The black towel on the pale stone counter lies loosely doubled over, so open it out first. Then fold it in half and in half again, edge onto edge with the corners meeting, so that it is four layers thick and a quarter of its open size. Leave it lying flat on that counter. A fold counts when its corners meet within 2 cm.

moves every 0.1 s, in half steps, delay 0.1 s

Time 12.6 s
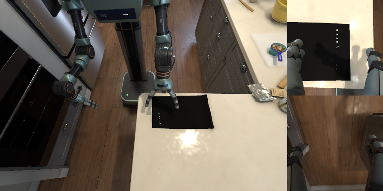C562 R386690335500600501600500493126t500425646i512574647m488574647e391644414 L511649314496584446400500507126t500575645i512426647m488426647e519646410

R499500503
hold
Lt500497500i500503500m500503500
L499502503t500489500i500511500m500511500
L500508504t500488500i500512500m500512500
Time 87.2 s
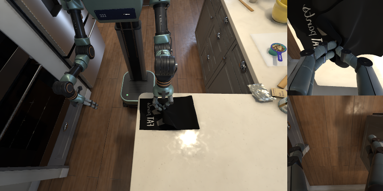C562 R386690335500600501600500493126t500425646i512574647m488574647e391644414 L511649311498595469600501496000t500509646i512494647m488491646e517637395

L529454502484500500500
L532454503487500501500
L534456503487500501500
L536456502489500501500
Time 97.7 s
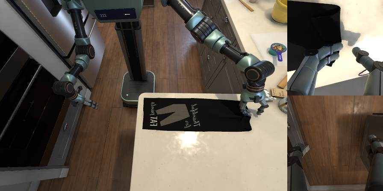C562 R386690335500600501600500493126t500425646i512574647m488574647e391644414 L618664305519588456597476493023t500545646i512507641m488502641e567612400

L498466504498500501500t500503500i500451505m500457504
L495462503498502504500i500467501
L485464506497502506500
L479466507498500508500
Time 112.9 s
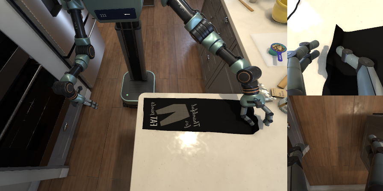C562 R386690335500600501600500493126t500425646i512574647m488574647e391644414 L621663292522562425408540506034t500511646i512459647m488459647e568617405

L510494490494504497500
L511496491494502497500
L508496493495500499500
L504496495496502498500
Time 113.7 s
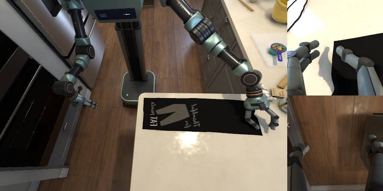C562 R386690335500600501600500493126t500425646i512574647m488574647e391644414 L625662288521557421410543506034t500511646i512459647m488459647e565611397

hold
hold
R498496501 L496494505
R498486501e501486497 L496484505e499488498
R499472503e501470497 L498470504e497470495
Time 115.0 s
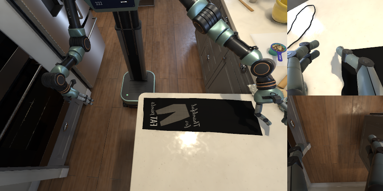C562 R386671335500600501600500493126t500425646i512574647m488574647e391628413 L625643288521557421410543506034t500511646i512459647m488459647e566596398

R498462504e501458497 L496458505e497458495
R497458502e501456497 L498456504e497456495
R497460502e501458497 L495458503e497458495
R498458501e501456497 L495456503e497456495
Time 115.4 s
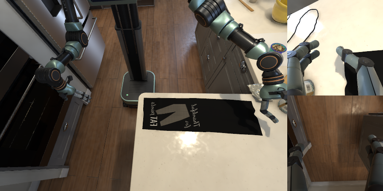C562 R386662335500600501600500493126t500425646i512574647m488574647e391619413 L625635288521557421410543506034t500511646i512459647m488459647e566587398

R499464503e501456497 L498462504e495454491
R499476503e502464499 L498472504e493460488
Re501482497 Le495480491
hold
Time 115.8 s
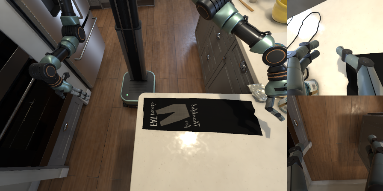C562 R386656335500600501600500493126t500425646i512574647m488574647e391611414 L625628288521557421410543506034t500511646i512459647m488459647e565578397

hold
L498494504
hold
R498496504 Lt500514500i500511499m500512500
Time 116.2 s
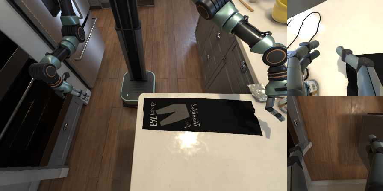C562 R386656335500600501600500493126t500425646i512574647m488574647e391611414 L625629288521557421410543506034t500511646i512459647m488459647e565577397

L486494508501500502500t500521500i500510500m500510500
L473492513505498504500m500509500
L457490518506498506500
L446488522507498508500
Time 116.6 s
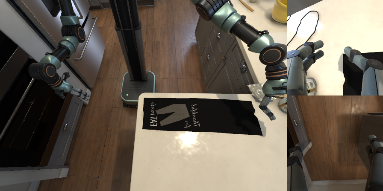C562 R386656335500600501600500493126t500425646i512574647m488574647e391611414 L621628289521559422409540507044t500529646i512469647m488469647e566581401

L439490523509498511500
L437490522511498512500
L436492521511498512500
L436492521510498513500
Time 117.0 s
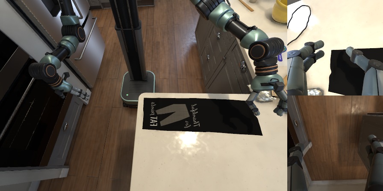C562 R386656335500600501600500493126t500425646i512574647m488574647e391611414 L608627294517566427406533508045t500532646i512469647m488469647e569586410

L438492521510498513500
L438492521510498510500
L438492521510500510500
L437492522511500512500
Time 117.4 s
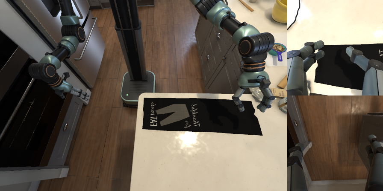C562 R386656335500600501600500493126t500425646i512574647m488574647e391611414 L596626298514572432404525508045t500532646i512469647m488469647e570589415

L438492521511498512500
L437492522511498512500
L435490523510498513500
L435490523510498513500
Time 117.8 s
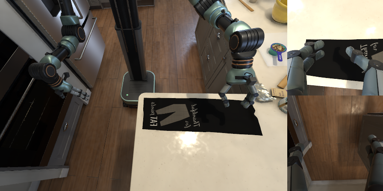C562 R386656335500600501600500493126t500425646i512574647m488574647e391611414 L581625303507579440401515508045t500532646i512469647m488469647e569590417

L436492521510498510500
L437494520510498510500
L441492518510498510500
L445492517510500510500
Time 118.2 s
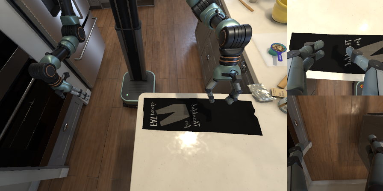C562 R386656335500600501600500493126t500425646i512574647m488574647e391611414 L567624307501584446400506507045t500532646i512469647m488469647e567593417

L457492513507500508500
L468494512506500506500
L483496507
L494498506501500502500
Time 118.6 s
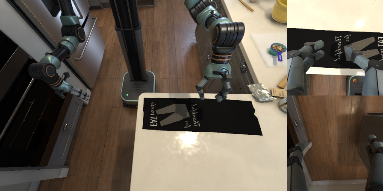C562 R386656335500600501600500493126t500425646i512574647m488574647e391611414 L559623310497587450400501507045t500532646i512469647m488469647e564595416

hold
hold
L500508500502500499500
L498522501506500499500
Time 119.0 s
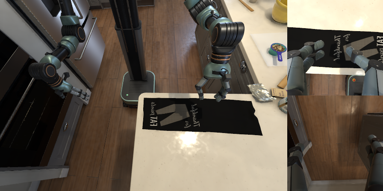C562 R386656335500600501600500493126t500425646i512574647m488574647e391611414 L559624310497587451400500507045t500532646i512469647m488469647e564595416

L495534499512500500500
L494544497515500498500
L495552496517502497500
L496558498518502499500
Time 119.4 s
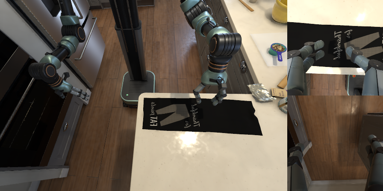C562 R386656335500600501600500493126t500425646i512574647m488574647e391611414 L558633309497591459400501507045t500532646i512469647m488469647e558598412

L497556499518500499500
L498556501517500497500
L500556500519502496500
L499556498520500498500
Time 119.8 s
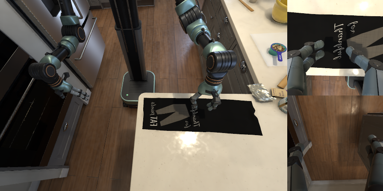C562 R386656335500600500600500493126t500425646i512574647m488574647e391611414 L558647309498596472400500508045t500532646i512469647m488469647e550599405

L496552498518500499500
L497546499517500497500
L498536501514500497500
L498528504511500499500
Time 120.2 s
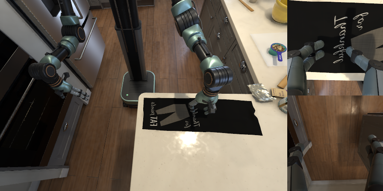C562 R386656335500600501600500493126t500425646i512574647m488574647e391611414 L558658308499599486400500509045t500532646i512469647m488469647e543596396

L500512504
L499500503
hold
hold
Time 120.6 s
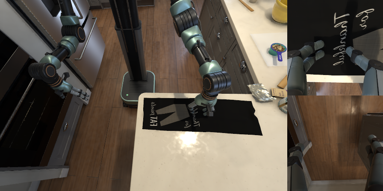C562 R386656335500600501600500493126t500425646i512574647m488574647e391611414 L558661308499599490400500509045t500532646i512469647m488469647e541594392

hold
L497502502
L496508500
L496508498
L496508498
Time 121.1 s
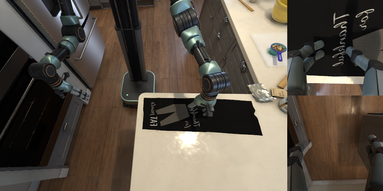C562 R386656335500600501600500493126t500425646i512574647m488574647e391611414 L558662308499599490400500509045t500532646i512469647m488469647e540594392

L497506499
L497502502
L498502504
hold
